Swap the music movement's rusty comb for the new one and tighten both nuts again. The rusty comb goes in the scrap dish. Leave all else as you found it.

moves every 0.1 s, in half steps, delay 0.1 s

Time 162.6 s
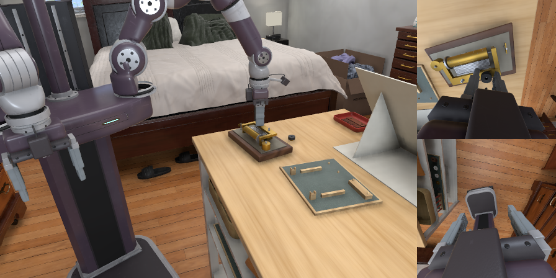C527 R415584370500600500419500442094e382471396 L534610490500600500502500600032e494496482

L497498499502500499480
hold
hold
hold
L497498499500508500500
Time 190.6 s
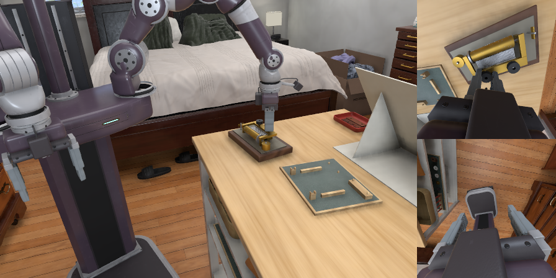C527 R415584370500600500419500442094e382471396 L540610477499600500515500599023e497498474

hold
L498498501499508498500
L498498501499546498500
L498498501500588500500
L498498501500612500500
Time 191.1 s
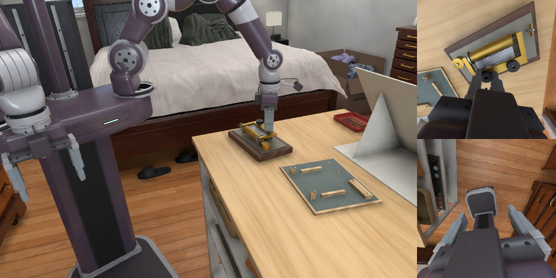C527 R415584370500600500419500442094e382471396 L540610477500600500528500596023e497498474

L498498501500616500500
L498498501500616500500
L498498501500616500500
L497498502500614500500
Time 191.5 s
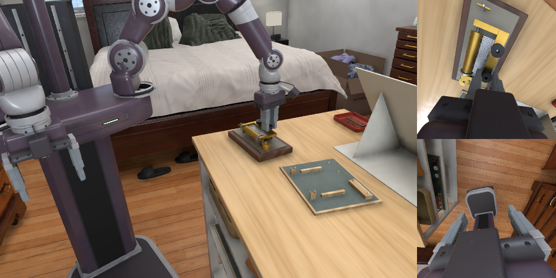C527 R415584370500600500419500442094e382471396 L540610477500600500589500545023e497498474

L497498502500614500500
L496498501500616500500
L496498501500616500500
L496498501500616500500
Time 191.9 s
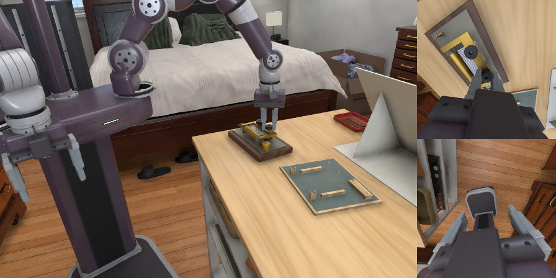C527 R415584370500600500419500442094e382471396 L541610477500600500594500465023e497498474

L496498501500616500500
L497498502500616500500
L497498502500614500500
L497498502500616500500
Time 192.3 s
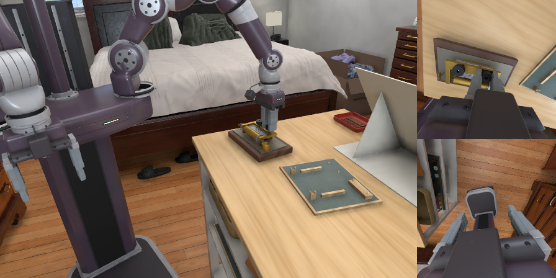C527 R415584370500600500419500442094e382471396 L541610477500600500536500407023e497498474

L497498502500616500500
L497498502500616500500
L497498502500614500500
L497498502500614500500
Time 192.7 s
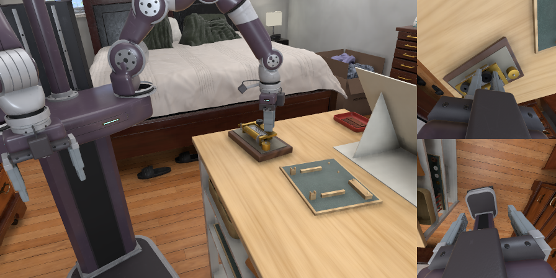C527 R415584370500600500419500442094e382471396 L541610477500600500455500411023e497498474

L497498502500616500500
L497498502500616500500
L497500502500616500500
L497500502500616500500
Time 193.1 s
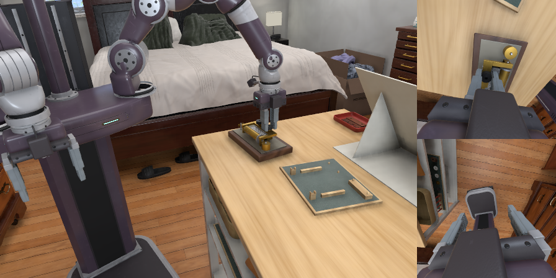C527 R415584370500600500419500442094e382471396 L541610477500600500404500473023e497498474

L497500502500616500500
L497500502502616499500
L497500502502614499500
L497500502500616500500
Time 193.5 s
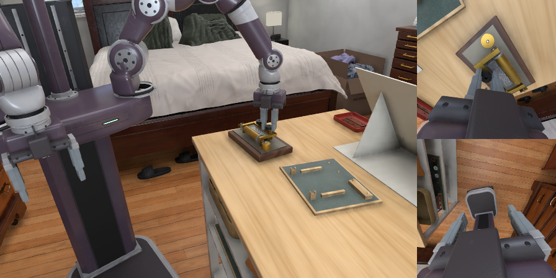C527 R415584370500600500419500442094e382471396 L540610477500600500415500553023e497498474

L497500502500608500515
L497500502500570500509
hold
hold
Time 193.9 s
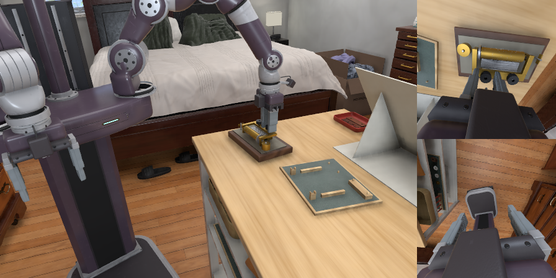C527 R415584370500600500419500442094e382471396 L540610477500600500470500595032e497498474

hold
hold
hold
L500496500500454500500
L499496498500408500500
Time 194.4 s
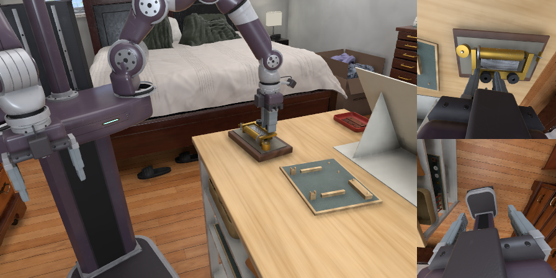C527 R415584370500600500419500442094e382471396 L540610477500600500472500596032e497498474

L497498499500386500500
L497498499500384500500
L498498501500384500500
L498498501500386500500
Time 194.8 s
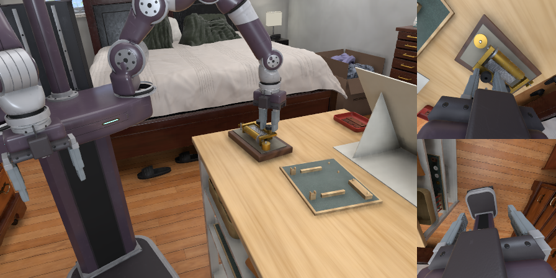C527 R415584370500600500419500442094e382471396 L540610477500600499410500543032e497498474

L498498501500386500500
L498498501500384500500
L497498499500384500500
L496498501500384500500
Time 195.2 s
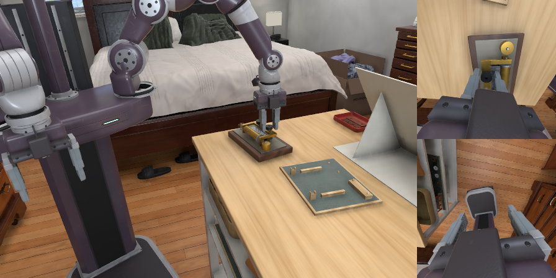C527 R415584370500600500419500442094e382471396 L541610477500600500407500462032e497498474

L497496499500384500500
L498496501500384500500
L498498501500386500500
L497498499500384500500
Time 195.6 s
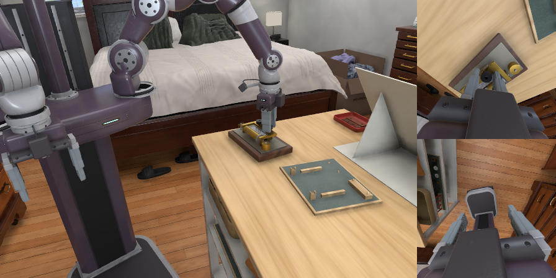C527 R415584370500600500419500442094e382471396 L540610477500600500456500410032e497498474

L497498499500384500500
L498498501500384500500
L498498501500386500500
L497498499500386500500
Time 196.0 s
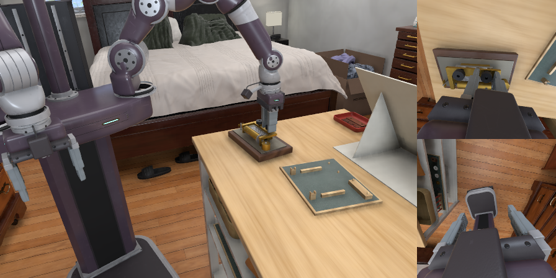C527 R415584370500600500419500442094e382471396 L540610477500600501537501407032e497498474

L497498499499384498500
L498498501499384498500
L498496501500384500500
L497496499500384500500
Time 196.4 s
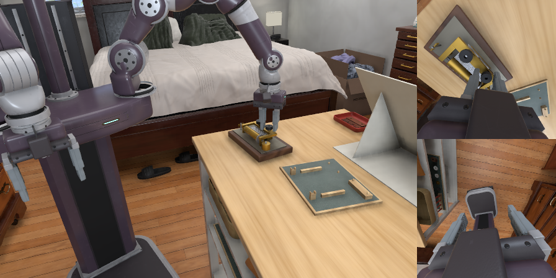C527 R415584370500600500419500442094e382471396 L541610477500600500597500475032e497498474

L497498499500384500500
L497498499500386500500
L497498499500386500500
L498498501502384499500
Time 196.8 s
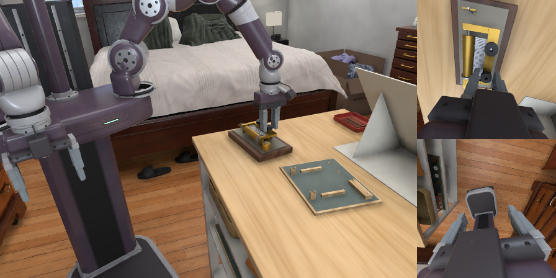C527 R415584370500600500419500442094e382471396 L540610477499600500584501555032e497498474

L497498502502384499500
L497498499499392498500
L497498499499430498500
hold
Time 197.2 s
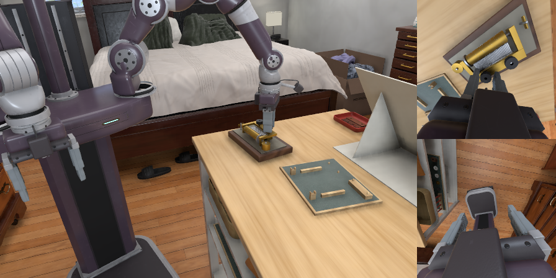C527 R415584370500600500419500442094e382471396 L540610477500600499520501598032e497498474

hold
L498496501500500500480
hold
hold
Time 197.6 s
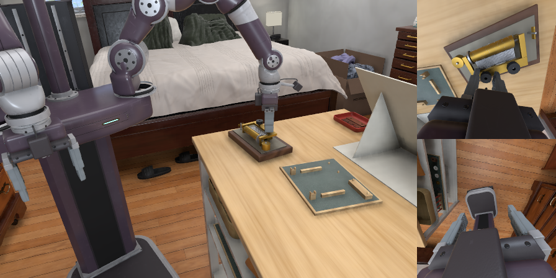C527 R415584370500600500419500442094e382471396 L540610477500600500515500599024e497498474

hold
L498498501500508500500
L498498501500548500500
L498498501500590500500
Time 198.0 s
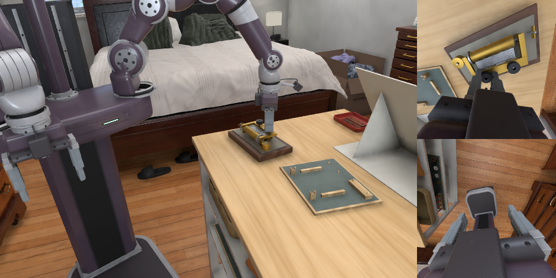C527 R415584370500600500419500442094e382471396 L540610477500600500528500596024e497498474

L498498501500612500500
L498498501500616500500
L500498500500616500500
L500498500500614500500
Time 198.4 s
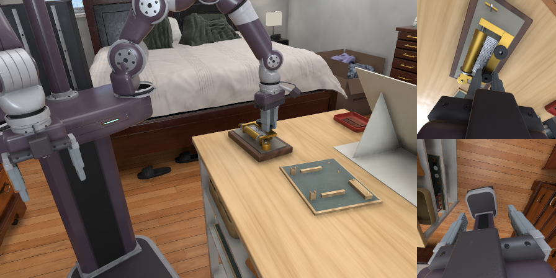C527 R415584370500600500419500442094e382471396 L540610477500600500584500554024e497498474

L497498499500614500500
L497498499500616500500
L497498499500616500500
L497498499500616500500
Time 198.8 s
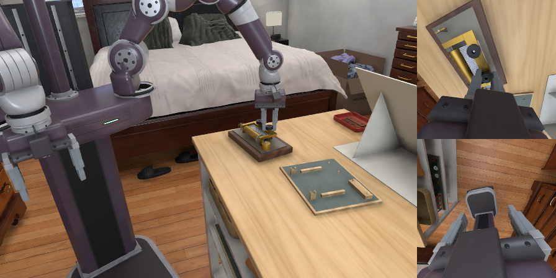C527 R415584370500600500419500442094e382471396 L541610477500600500594500465024e497498474

L497498499500616500500
L497498499500616500500
L497498499500616500500
L496498501500616500500
